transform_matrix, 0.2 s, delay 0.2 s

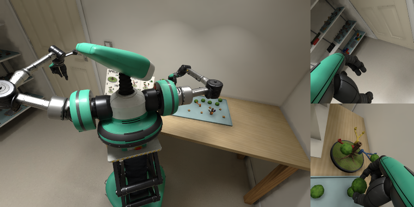R 476 -433 144, 0 0 -100, 88 48 0, 19, tips 15 23 125, 15 70 126, 7 45 65, -10 42 58, -22 41 53. L 475 368 331, 0 1 -100, -85 -53 0, 45, tips 15 -16 124, 24 -76 125, 6 -77 125, -10 -40 66, -21 -39 59. Base. Camera -538 44 835, 74 -24 -63, -28 -96 3
right matrix: -0.476 0.880 0.001 0.476 0.880 0.476 -0.003 -0.433 -0.003 -0.001 -1.000 0.144; gripper: 0.019; thumb: 0.015 0.023 0.125; index: 0.015 0.070 0.126; middle: 0.007 0.045 0.065; ring: -0.010 0.042 0.058; little: -0.022 0.041 0.053
left matrix: 0.531 -0.848 -0.001 0.475 -0.848 -0.531 0.006 0.368 -0.005 -0.003 -1.000 0.331; gripper: 0.045; thumb: 0.015 -0.016 0.124; index: 0.024 -0.076 0.125; middle: 0.006 -0.077 0.125; ring: -0.010 -0.040 0.066; little: -0.021 -0.039 0.059
base: 0.000 0.000 0.000

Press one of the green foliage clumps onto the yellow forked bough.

right matrix: -0.723 0.691 0.001 0.554 0.691 0.723 0.001 -0.338 0.000 0.001 -1.000 0.164; gripper: 0.004; thumb: 0.015 0.029 0.123; index: 0.016 0.064 0.125
left matrix: 0.530 -0.848 -0.001 0.475 -0.848 -0.530 0.005 0.368 -0.005 -0.002 -1.000 0.331; gripper: 0.046
